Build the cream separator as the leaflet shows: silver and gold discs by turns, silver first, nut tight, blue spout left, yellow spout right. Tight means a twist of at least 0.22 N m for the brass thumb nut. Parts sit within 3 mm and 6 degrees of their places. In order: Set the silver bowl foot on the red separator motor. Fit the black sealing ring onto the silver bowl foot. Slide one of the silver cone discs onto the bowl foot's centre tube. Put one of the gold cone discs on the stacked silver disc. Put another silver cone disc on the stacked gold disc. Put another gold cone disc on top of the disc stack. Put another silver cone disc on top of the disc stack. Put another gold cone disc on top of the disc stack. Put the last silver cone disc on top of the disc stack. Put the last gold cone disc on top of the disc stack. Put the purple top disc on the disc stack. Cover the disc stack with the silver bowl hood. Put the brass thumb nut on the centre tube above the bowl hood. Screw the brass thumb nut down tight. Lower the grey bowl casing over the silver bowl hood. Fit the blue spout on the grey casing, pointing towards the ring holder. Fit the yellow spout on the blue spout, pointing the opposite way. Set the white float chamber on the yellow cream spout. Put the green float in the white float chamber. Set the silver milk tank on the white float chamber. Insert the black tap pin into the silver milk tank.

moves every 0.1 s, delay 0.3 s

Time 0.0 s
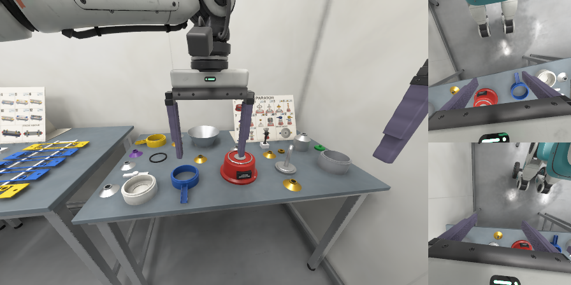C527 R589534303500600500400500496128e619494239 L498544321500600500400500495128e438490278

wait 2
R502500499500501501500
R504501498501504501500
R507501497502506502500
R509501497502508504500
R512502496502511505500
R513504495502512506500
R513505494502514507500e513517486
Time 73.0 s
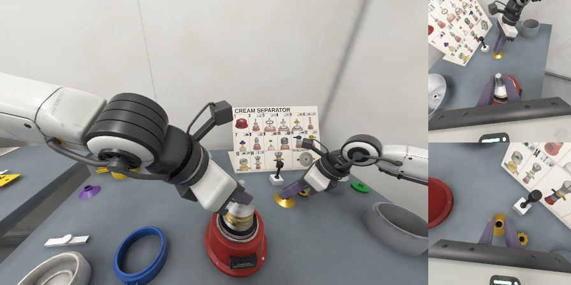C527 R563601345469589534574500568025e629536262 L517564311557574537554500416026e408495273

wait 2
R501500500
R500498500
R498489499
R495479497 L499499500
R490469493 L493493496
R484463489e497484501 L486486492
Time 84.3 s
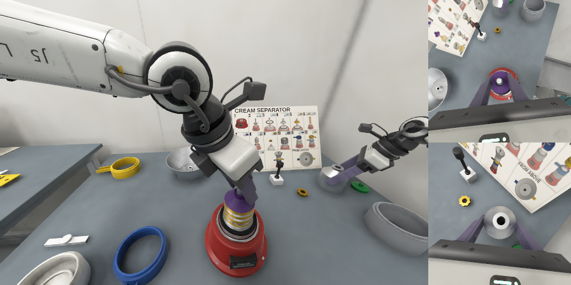C527 R616596360469589534573500568082e629537263 L517562310538589525554500416046e420489273

R491479496 L469483485499493500500
R481469491500499500500 L470493488499487500500
R472465486 L474505494500483501500
R466464483500498501500 L479511498500482501500
R463465482500498501500e502488492 L480512499500481500540
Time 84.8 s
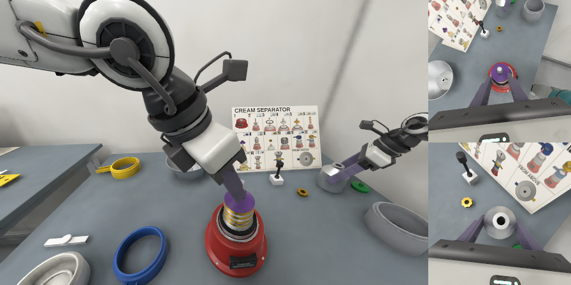C527 R613590359470589533573500568082e630535261 L506554305537589528560500420046e409486263

R462466481500498500500e501488494 L480513500500481500540
R461466480500498500500 L481512499500482501540e503492490
R462467481499498501500 L481512499500482501540e502496496
R462467481499497501500 L480513499500481500540e500500501
R461466481 L481513499500481500540e500501502
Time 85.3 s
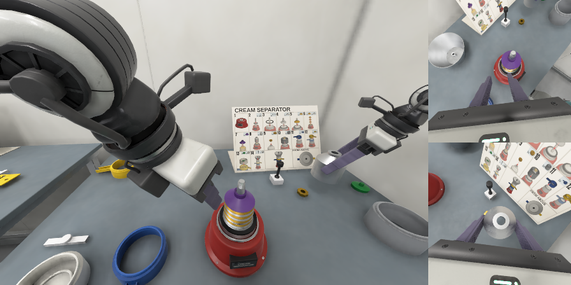C527 R594571349469589533571499570082e631530256 L494560304525589538584500446052e408480255

R461466481500498500500 L481513499500481500540e504498500
R461467481500498500500 L481513499500482500540e503500503
R461468481500497501500 L480512498500482500519e503501504
R460471480500497501500 L480513498500481500500
R458475479 L481512498500481501500e506499504
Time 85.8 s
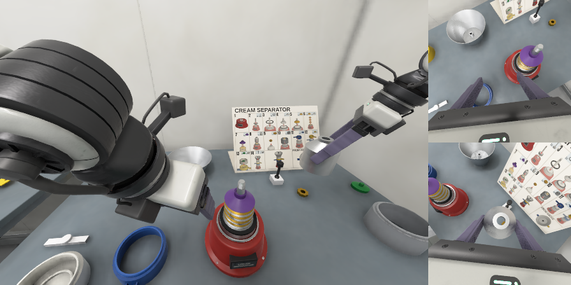C527 R575555340468589531569500572082e629525258 L485566303511589544597500475109e409480255

R455479478500498500500 L481512497500482501500e503504509
R453484477500497500500 L481513498500482500500e504502506
R452490476500497501500 L480513498500481500500e508497502
R453495476500497501500 L481512497500481500500
R453498476 L481512497500482500500
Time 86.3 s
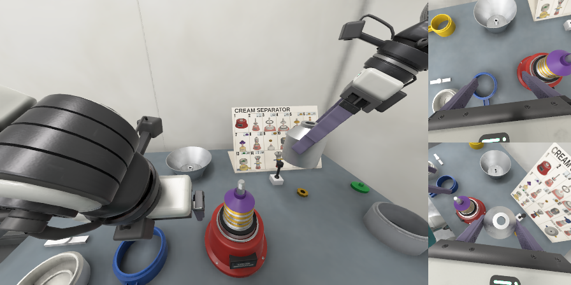C527 R549539327466589530566499575082e622513264 L473573302494589545599500514128e411481258

R453500477500498500500 L480513497500482500500e504503508
R458501479500497500500 L481513497500482500500e501508513
R465503483 L482514497500482500500e502507512
R476505488500498501500 L484516497500484500500
R486506493 L487517497500487500500
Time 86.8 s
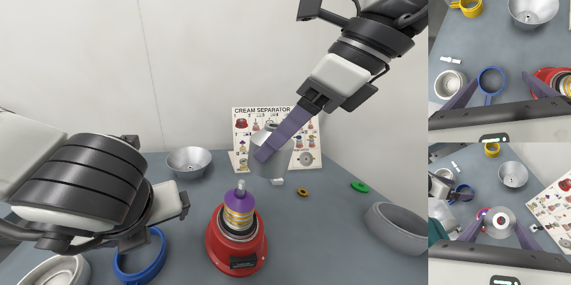C527 R524538315465589529562499578082e611504271 L462581301479589540588500547128e414482261

R494505497 L491517498500491501500
L495516499500495501500
L499510499
hold
hold
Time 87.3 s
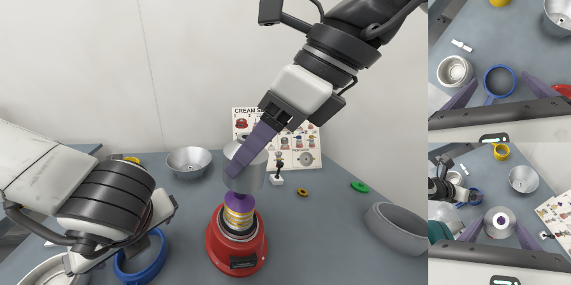C527 R514541310464589528561500580082e608502273 L455590299469589534574500568128e418484266

hold
R500509500
R499520499
R499529499
R500533500e506509501
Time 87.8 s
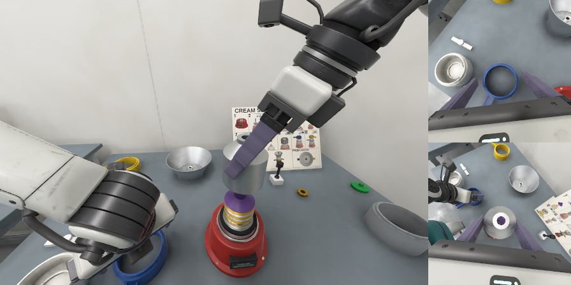C527 R514542310464589528561500580082e608503273 L455591299469589534573500568128e418484267

R501534500
R500532499
R500526499
R500520499
R500516500
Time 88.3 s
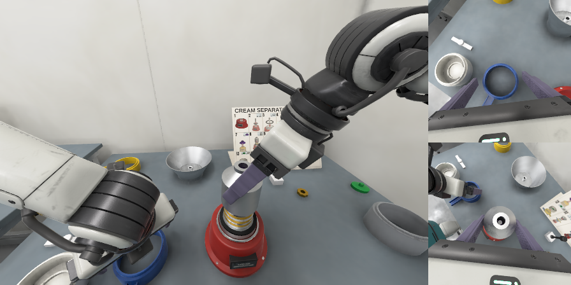C527 R514560310464589528561500580082e611508275 L455591299469589534573500568128e418484267

R500515500
R501512500
R500509499
R500505500
L499500500
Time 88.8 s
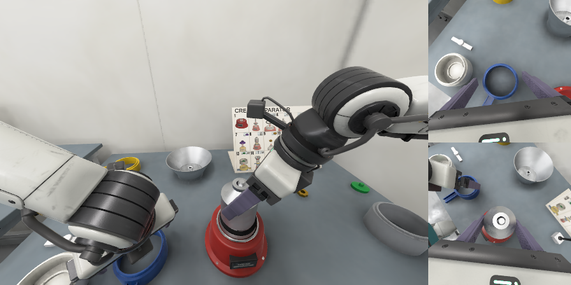C527 R514569310464589528561500580082e612512276 L455591299469589534573500568128e418484267

hold
hold
R500499500
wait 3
R500500500500500500528
hold
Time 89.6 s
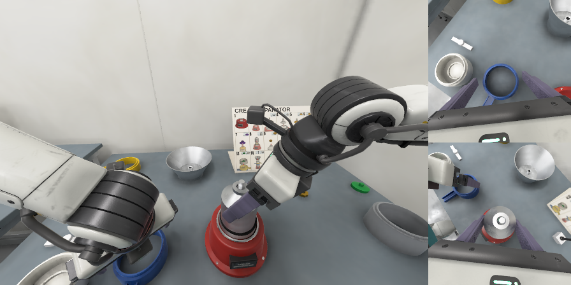C527 R514570310464589528560500580082e612512276 L455591299469589534573500568128e418484267

hold
hold
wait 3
R504493497
R509484493
R516473488
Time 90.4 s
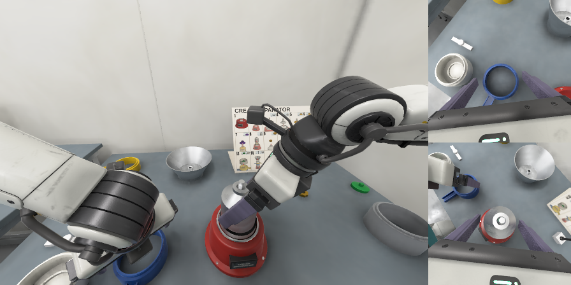C527 R514570310464589528560500580110e612512276 L455591299469589534573500568128e418484267

R522465485
R531467494498501498500
R539475507496502495460
R543487521494503494460e507502491
R544497530494504493460
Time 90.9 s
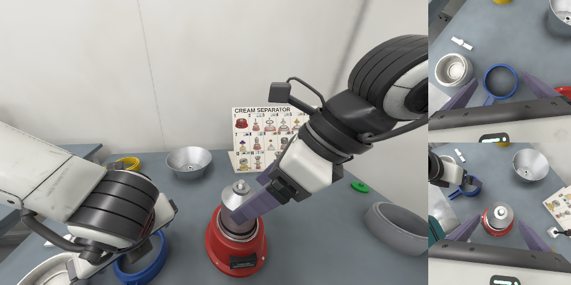C527 R522557305464589528561499580110e619512268 L455591299469589534573500568128e418484267

R543507534494504492460
R542516534494503492468
R540524532494503492500
R538529531494504492500
R535533529495504493500
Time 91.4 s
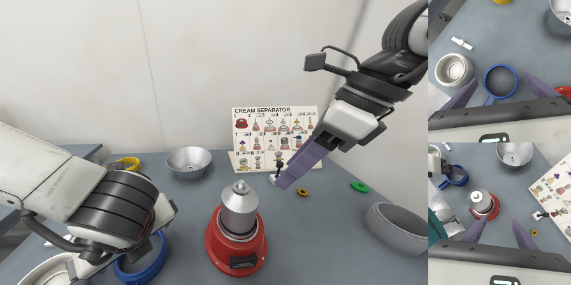C527 R545554318476595520565501576070e621515266 L455591299469589534573500568128e418484267

R533536527496503494500
R533538526496503494500e496507509
R532538526495503494500
R531537526496503494500
R530538525496503494500
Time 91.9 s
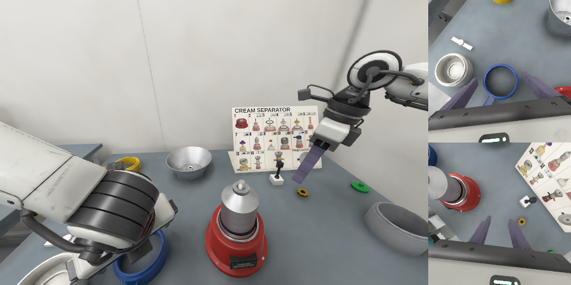C527 R565571333488599510569501572050e620521271 L455591299469589534573500568128e418484267

R527535522496502495500
R522531518497502496500
R515525512499501497500
R509519507500501498500
R503510504
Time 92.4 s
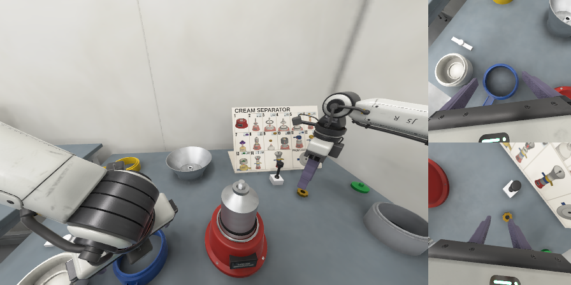C527 R579589345497600502572501569050e616525277 L455591299469589534573500568128e418484267

R501504501
hold
hold
R500509500
R500518501
